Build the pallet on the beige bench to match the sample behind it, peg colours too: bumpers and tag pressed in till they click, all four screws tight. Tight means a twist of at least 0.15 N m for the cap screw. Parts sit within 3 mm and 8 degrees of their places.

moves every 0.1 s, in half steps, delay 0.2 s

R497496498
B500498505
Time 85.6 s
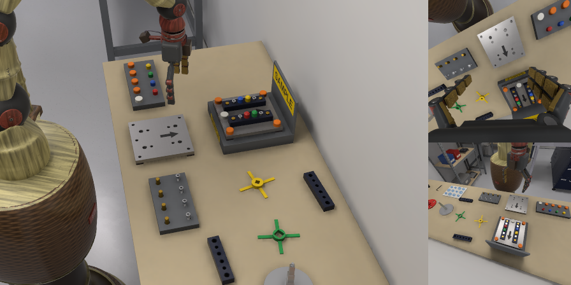C544 R476767576499600500514500599132e412627533

B499491517
B499482534
B499474550
B499468563
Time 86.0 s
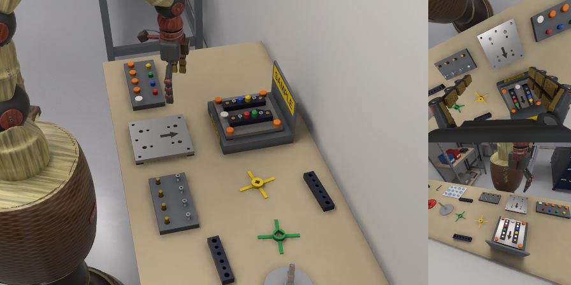C544 R472768578499600499510501600132e410627531

B498465570
R500498500 B498464571
B499466567
B499470559
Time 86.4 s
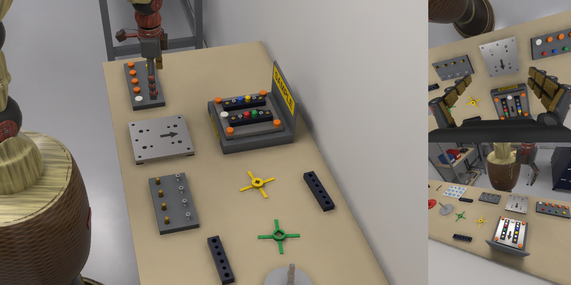C544 R455767582499600499491501600132e403627525

B499477546
B499485529
hold
hold
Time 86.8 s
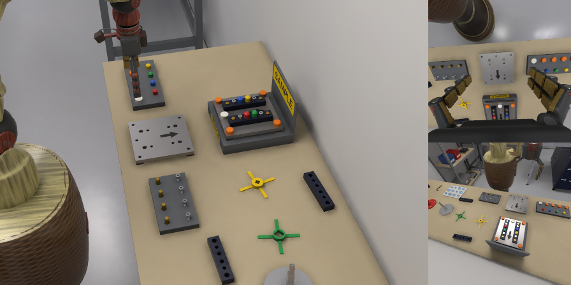C544 R444767583500600499477501597132e400627520

hold
hold
hold
R496512514503500499460
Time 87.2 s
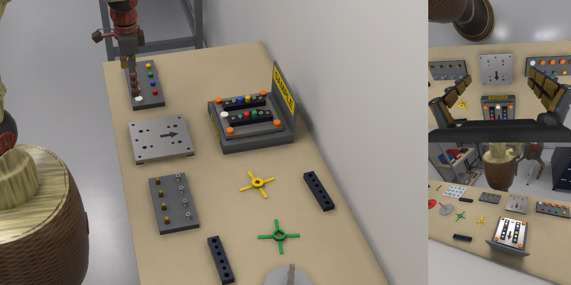C544 R443768584499600499477501597132e399627520

R493534540503500499460
R491556564501500498460
R491564576
R491568580
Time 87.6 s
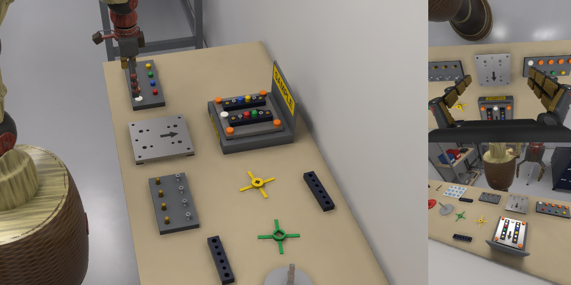C544 R443774591500600500477500597132e402631527

R490566577503500499460
R490566577503498499460
R490568577504498500460
R492570578504500500460
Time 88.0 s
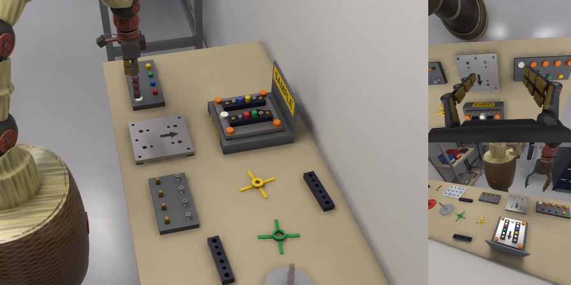C544 R441789607500600499477501597106e407642544

R492572574503500499460
R493564560503500499460
R493554540503500499460
R497536521
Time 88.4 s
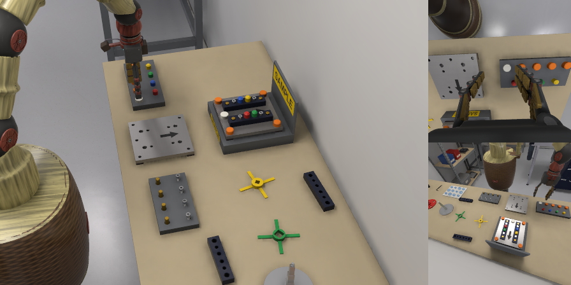C544 R440804623500600499477501597069e410656559

R496522507
R498508499
hold
hold
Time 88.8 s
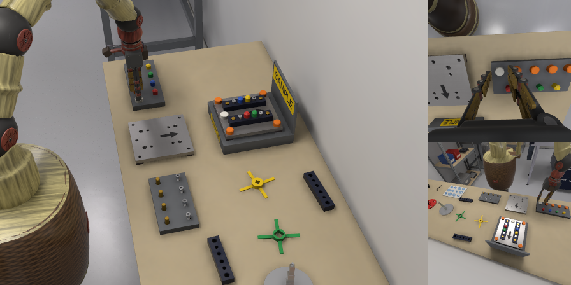C544 R439810626500600500477500597038e410661562

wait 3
R498494496
hold
R498494496
hold
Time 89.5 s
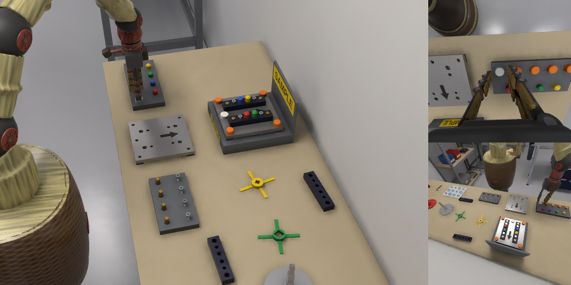C544 R439810626500600500477500597038e410660562

hold
R501512498
R501526498
R501528498
R500516500
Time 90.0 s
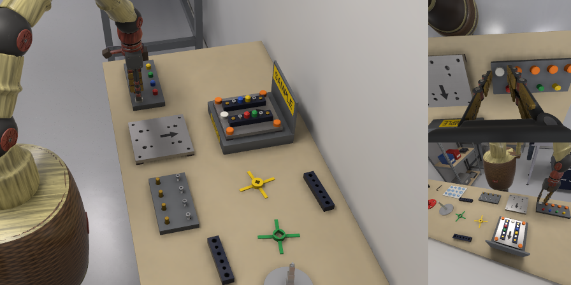C544 R440813625500600500477500597038e411662563

R498504499
hold
hold
R499496497500500500462
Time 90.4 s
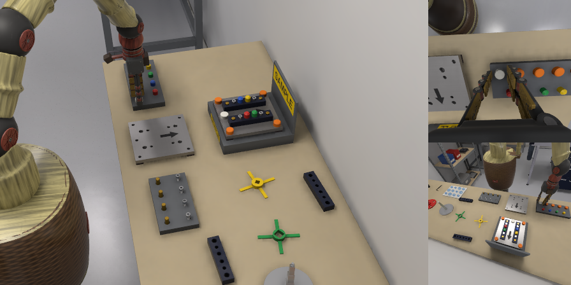C544 R440815626500600500477500597038e412664564

hold
hold
hold
hold
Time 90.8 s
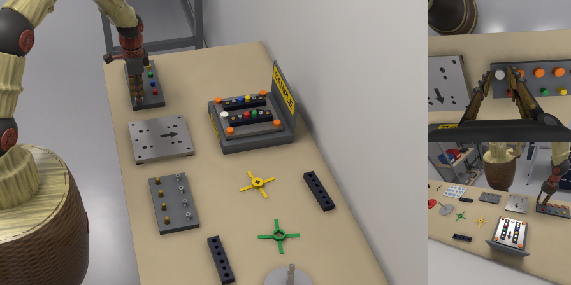C544 R440815626500600500477500597038e412664564

hold
hold
hold
hold
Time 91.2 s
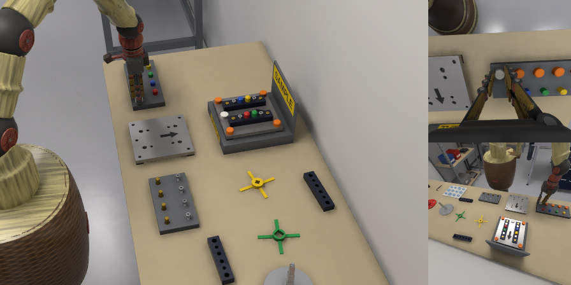C544 R440815626500600500477500597024e412664564

hold
R498494499
R498484499
R499470497
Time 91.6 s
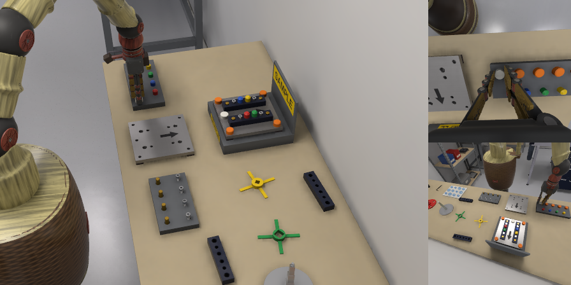C544 R440815626500600500477500597024e412664564

R500454488
R500444477
R501444447
R502454420
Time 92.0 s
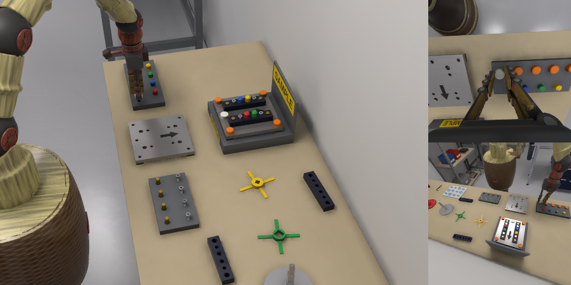C544 R440808624500600500477500597024e410658560

R504472401
R506486395
R504496394
R505498396
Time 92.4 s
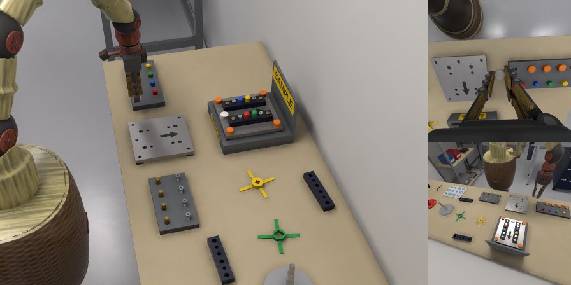C544 R441802606500600501477499597024e410649549

R505506396
R505514399
R503526419
R502532445
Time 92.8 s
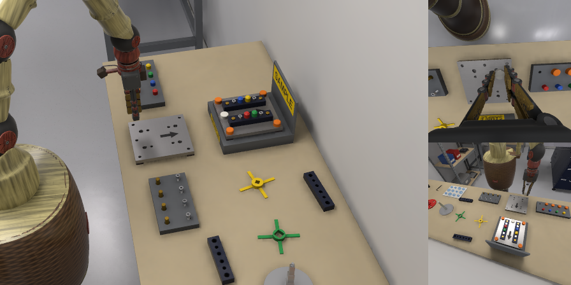C544 R442803585500600501477499597024e412644539

R499530469
R498522487
R499510495
hold
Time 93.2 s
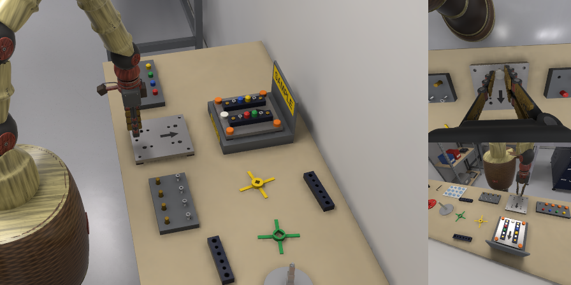C544 R442810577500600500477500597024e414646539

hold
hold
R498506499
R498516499
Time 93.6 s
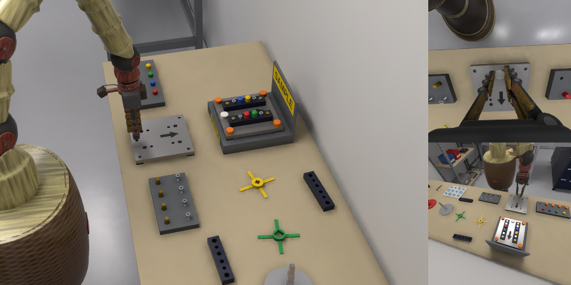C544 R442810577500600500477500597024e415647539

R497518498
R498514499
R498514499
R498516496
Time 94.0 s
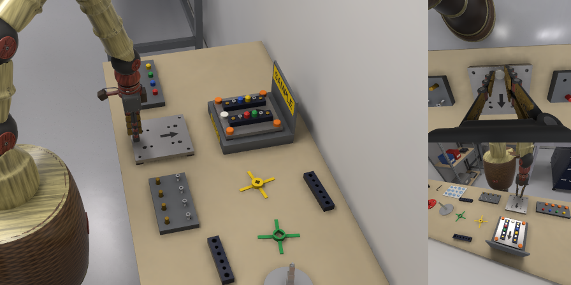C544 R442814578500600500477500597024e416649541

R498514496
R498514496
hold
hold
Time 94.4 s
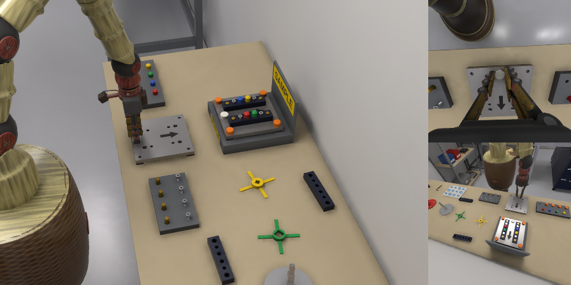C544 R442815578500600500477500597024e417651542

R498502496
R498494496
R498490496
hold
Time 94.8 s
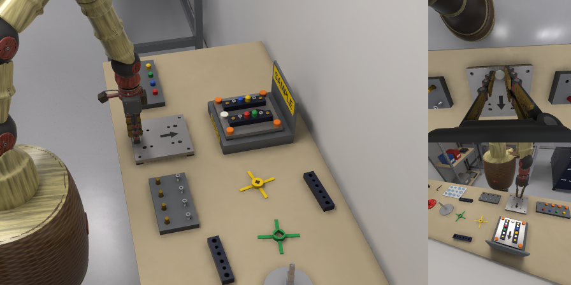C544 R442815578500600500477500597024e417650542

hold
R498490496500500500510
R498490496500500500509
hold
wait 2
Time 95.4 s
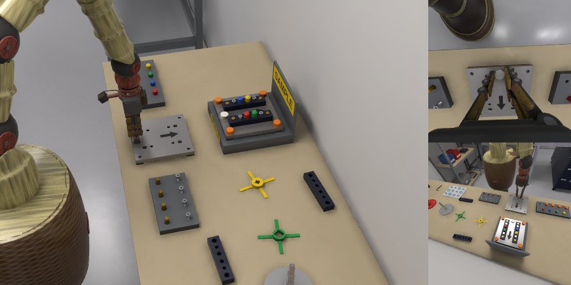C544 R442815577500600500477500597024e416650542

hold
hold
hold
R498492499
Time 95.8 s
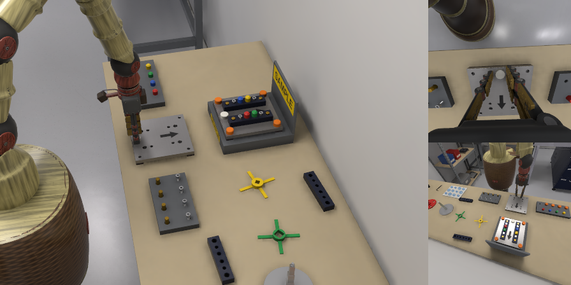C544 R442814577500600500477500597033e416650542

R498478499
R498464508500500500503
R498454524
R494456554
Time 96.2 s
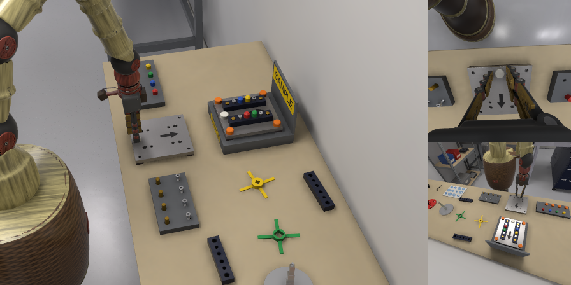C544 R442811578500600500477500597033e415647540

R491466587
R489482607
R488492616
R487496615
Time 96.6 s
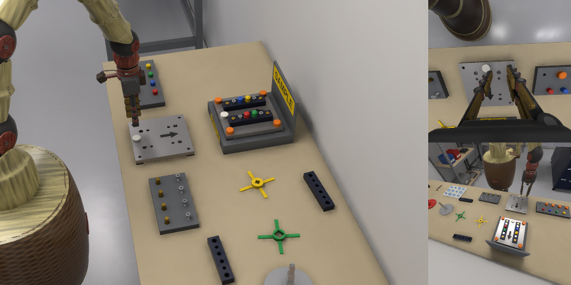C544 R441805594500600500477501597036e411647545

R488496613
R488496613
R488498613
R489504602
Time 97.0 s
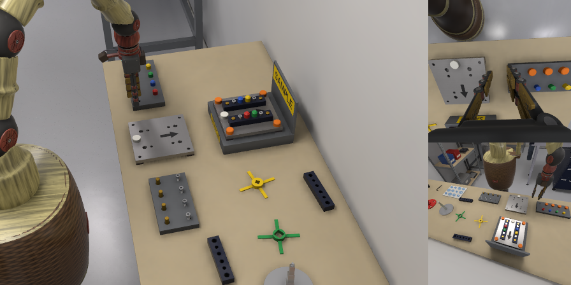C544 R439805618500600499477501597036e409655557

R491514583
R493518556
R497518529
R499512509
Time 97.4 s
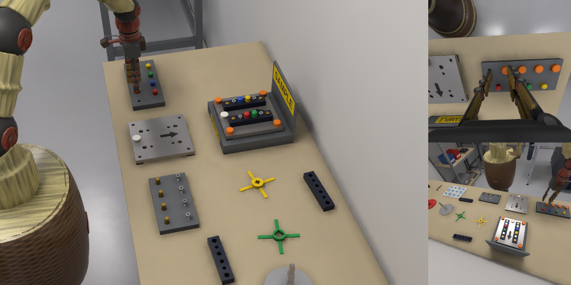C544 R437808636500600499477501597036e408664567

hold
hold
hold
R498512499
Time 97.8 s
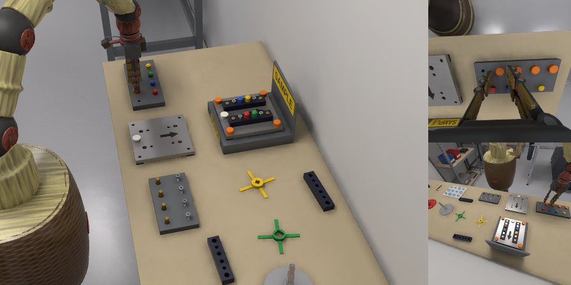C544 R437810638500600500477500597036e409666568

R498526499
R499528497
R501516498503498499500
R499504497
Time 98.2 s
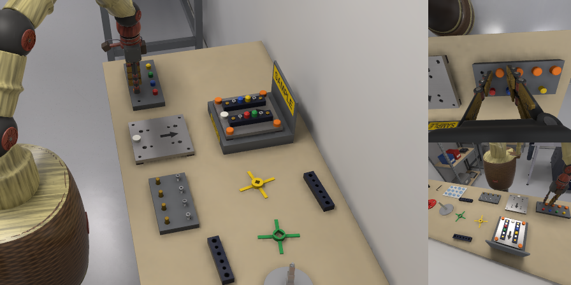C544 R437814638500600499477500597036e409669570

hold
hold
R498498496500500500464
hold
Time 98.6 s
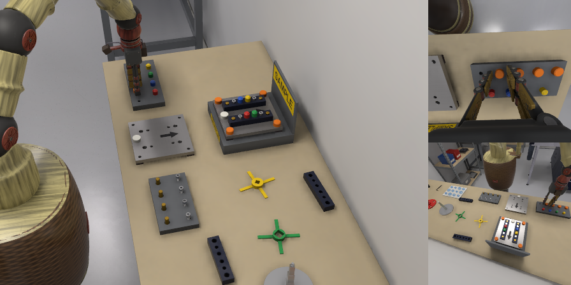C544 R437815638500600501476499597036e409669570

hold
hold
hold
hold
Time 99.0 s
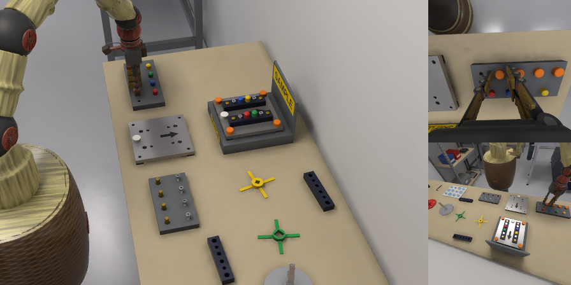C544 R437816638500600500476500597032e409669570

hold
hold
hold
hold
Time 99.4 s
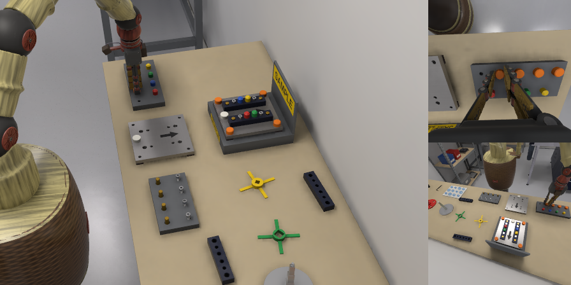C544 R437815638500600500476500597022e409669570

R498494499
R498482499
R499468497
R501450487
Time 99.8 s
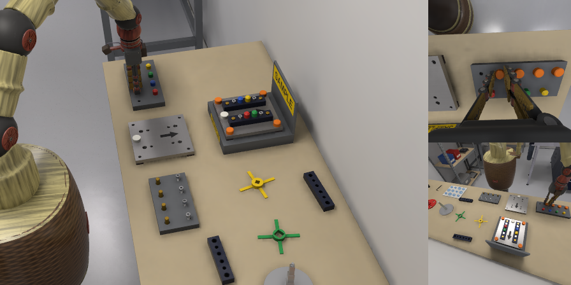C544 R437815638500600500476500597022e409669569

R503440471
R506442439
R510456407
R512474387
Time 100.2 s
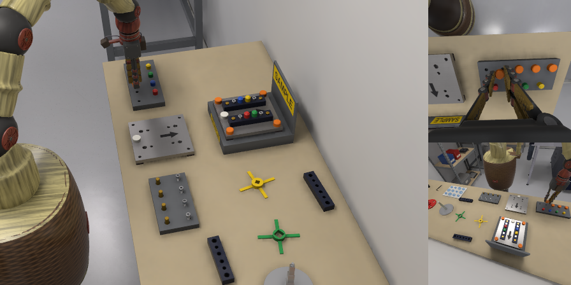C544 R438805632500600501476499597022e408660563

R513488382
R512498380
R513498382
R513496382
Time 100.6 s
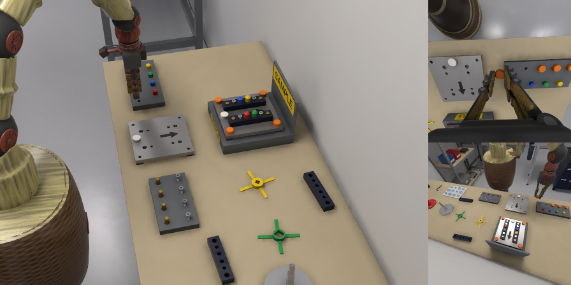C544 R440802609500600502476498597022e410650550

R514496381
R514498381
R514500381
R513506382
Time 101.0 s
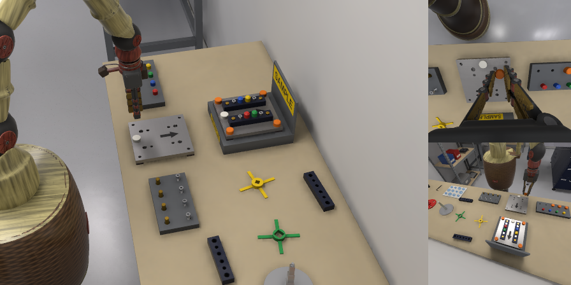C544 R443802585500600502476498597022e411643537

R512516387
R510530411
R506540439
R504538470
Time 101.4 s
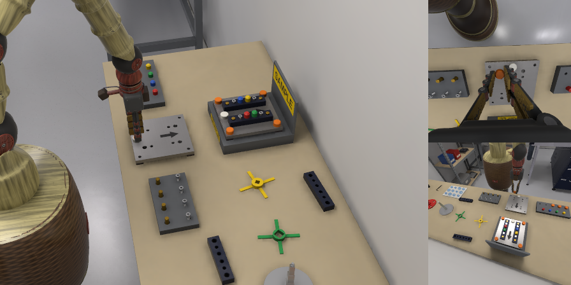C544 R446805563499600502476498597022e415642528

R500528488
R499512497
hold
hold
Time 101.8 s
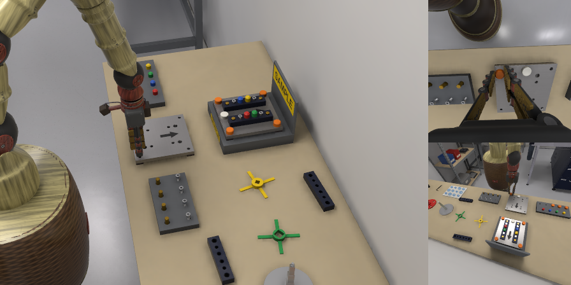C544 R446812559500600500476500597022e419645530

R498500496
R499504497
R498508499
R498510499
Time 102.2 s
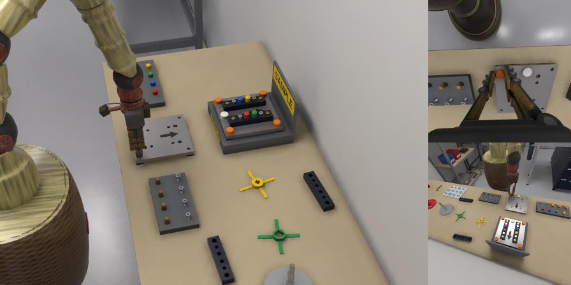C544 R446812559500600501476499597022e419646530

R497514498
R498518496
R498520496
R498518496
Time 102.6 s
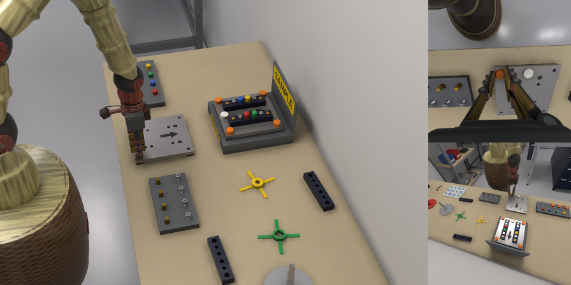C544 R446815559500600501476499597022e420648532

R498518496
hold
hold
R498504496
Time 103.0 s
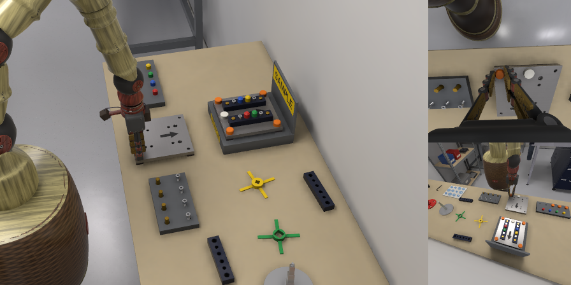C544 R446815559500600501476499597022e421648532

R498494496
R498490496
hold
hold
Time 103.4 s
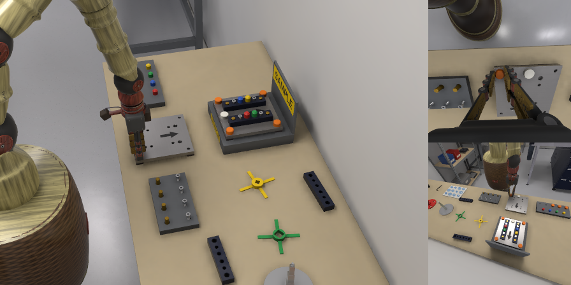C544 R446815559500600501476499597022e420648532

R498490496500502500510
R498490496500502500509
hold
hold
hold
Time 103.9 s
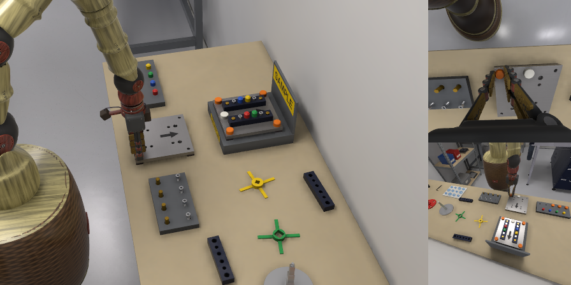C544 R446815559500600501477499597022e420648532

hold
hold
hold
R500492500
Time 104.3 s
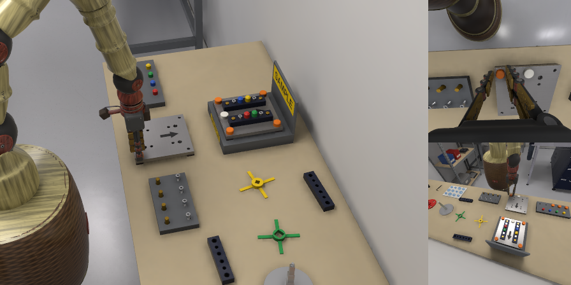C544 R446814559500600501477499597031e420647531

R498478499
R496462507500500500505
R494454522
R491458551
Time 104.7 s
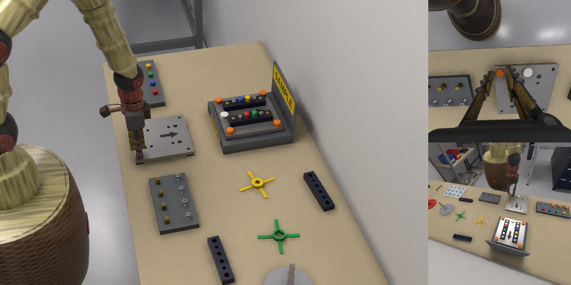C544 R446811560500600501477499597031e418645530

R490470582
R485482602
R485490609
R483494608
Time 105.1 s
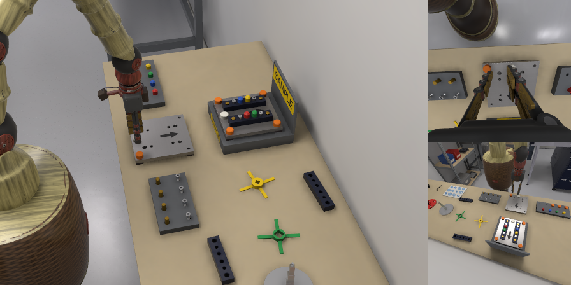C544 R444805575500600500477500597036e413644535

R483496608
R482496607
R483496608
R483496608
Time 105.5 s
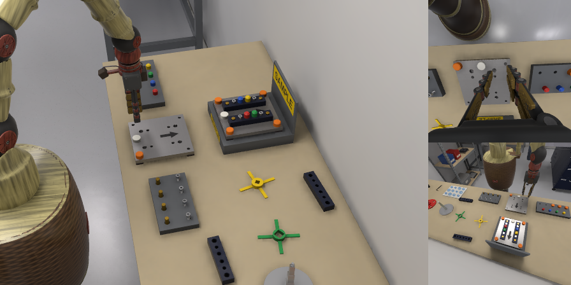C544 R441805597500600499477501597036e411649546

R484498607
R484496607
R483496608
R483496608
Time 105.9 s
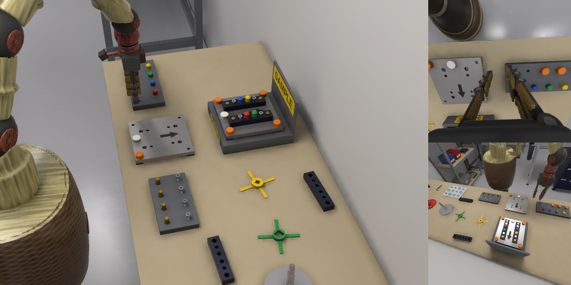C544 R438805620500600499477501597036e409656557

R484500607
R485506598
R487514578
R491518551
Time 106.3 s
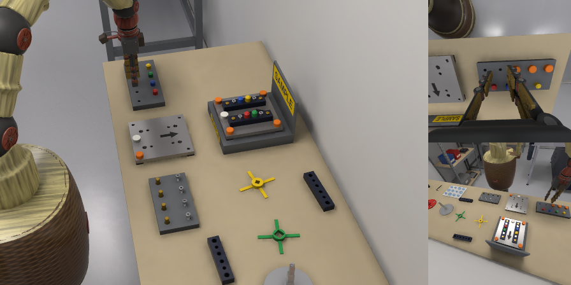C544 R435806642500600499477501597036e407666568

R497516526
R498512508
hold
hold
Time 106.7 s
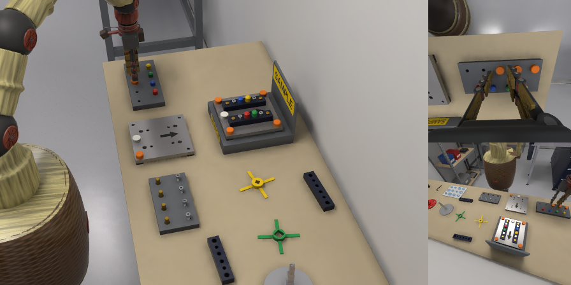C544 R434810650500600500477500597036e407672573

hold
R499512497
R499526497
R498528496
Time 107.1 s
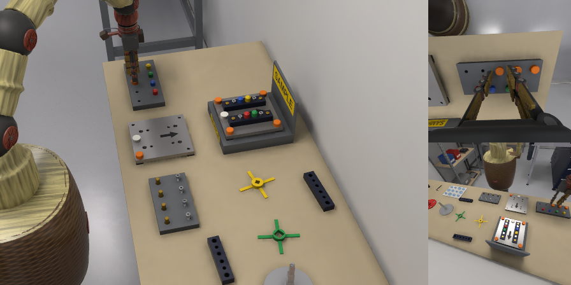C544 R434811650500600500477500597036e407673573

R498516499
R498504499
Re503506511
hold
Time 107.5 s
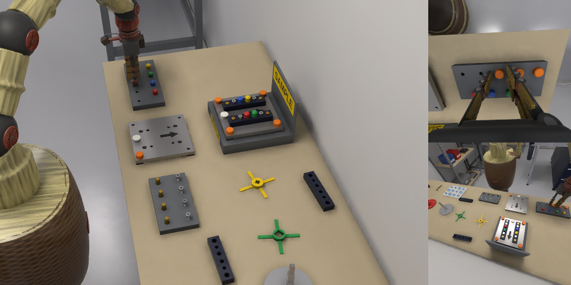C544 R434816650500600500477500597036e407676575

R499496497500500500464
hold
hold
hold
hold
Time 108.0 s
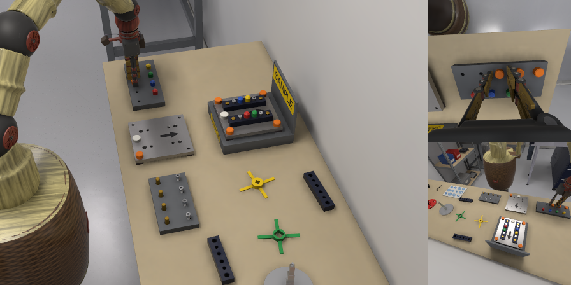C544 R434816650500600500477500597036e408676575

hold
hold
hold
hold
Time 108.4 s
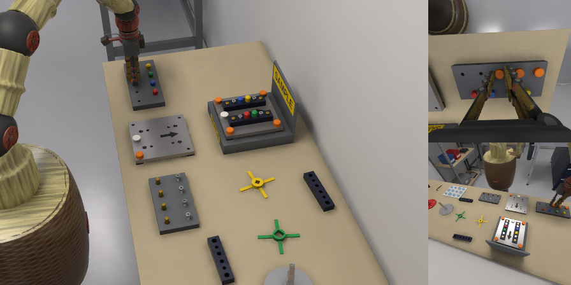C544 R434816650500600500477500597023e408676575

hold
R498490496
R498478496
R501460494
